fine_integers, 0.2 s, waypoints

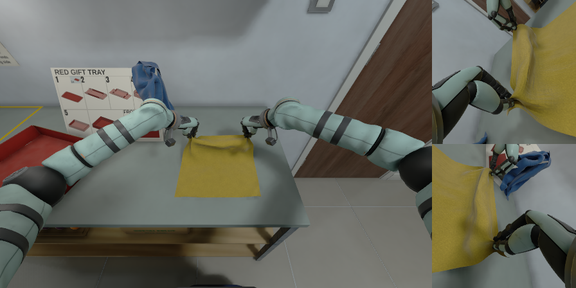R 641 -119 874, 21 -1 -98, 58 80 12, 0, tips 14 31 105, 20 39 105, 2 37 105. L 641 92 870, 22 0 -98, -57 81 -13, 0, tips 12 -30 104, 15 -41 105, 3 -35 103. Base. Head 0 36. Camera 179 0 1315, 68 0 -73, 0 -100 0
64089,-11860,87395,9189,27862,861,0,1401,3146,10531,1998,3921,10459,233,3744,10543,64126,9201,86981,-9064,27864,-1029,0,1153,-3004,10397,1488,-4125,10501,338,-3468,10329,0,0,0,14,6293

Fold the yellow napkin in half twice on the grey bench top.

62283,-11769,88199,9116,27637,975,0,1439,5109,9738,1581,2793,9879,389,3225,10244,62305,9380,87648,-8918,27663,-1141,13,1477,-4577,9831,1646,-2946,9993,389,-3282,10218,0,-24,-1,32,6312
